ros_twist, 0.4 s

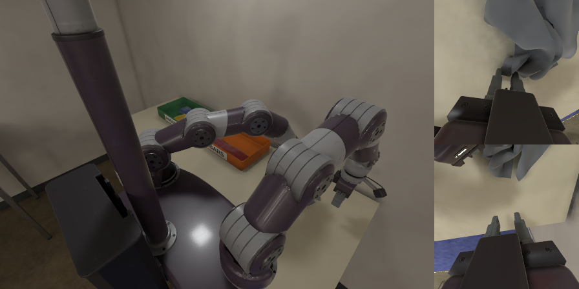R 514 -262 113, 0 0 -100, 100 -1 0, 34. L 472 -103 25, 0 0 -100, 29 -96 0, 22. Base. Camera -124 -299 760, 53 57 -62, 72 -69 -3

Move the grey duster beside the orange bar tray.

right_twist: {linear: {x: 0.000, y: 0.000, z: 0.000}, angular: {x: 0.00, y: 0.00, z: 0.00}}
right_gripper: {position: 0.034}
left_twist: {linear: {x: 0.000, y: 0.001, z: -0.010}, angular: {x: 0.00, y: 0.00, z: 0.00}}
left_gripper: {position: 0.022}
cmd_vel: {linear: {x: 0.000, y: 0.000}, angular: {z: 0.000}}
